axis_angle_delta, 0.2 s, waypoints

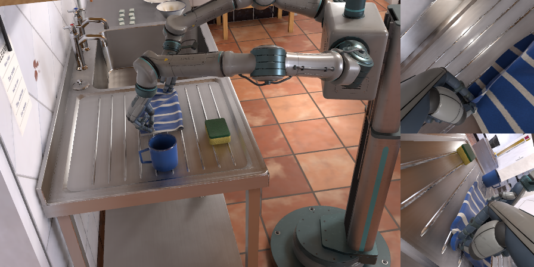R 669 69 914, 31 13 -94, -26 96 5, 0, tips 13 40 123, 24 49 119, 5 51 125, -8 28 64, -17 31 56. L 675 314 917, -36 -11 -93, -89 -25 37, 0, tips 18 -45 122, 23 -58 122, 6 -51 124, -8 -29 65, -16 -31 56. Camera 295 1423 1720, 16 -79 -59, -99 -15 -5

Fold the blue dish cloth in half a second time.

right position: 0.0 0.0 -0.1; thumb: 0.3 2.1 -0.9; index: -0.2 -0.5 -0.2; middle: 0.0 -1.2 -0.6; ring: 0.0 0.0 -0.1; little: 0.1 0.0 0.1
left position: 0.0 0.0 0.0; rotation: 0.14 -0.99 0.00 1.2; gripper: 0.1; thumb: -0.1 -1.2 -0.8; index: -0.1 0.0 0.0; middle: -0.1 0.5 -0.5; ring: -0.1 0.0 0.1; little: 0.0 0.0 0.3
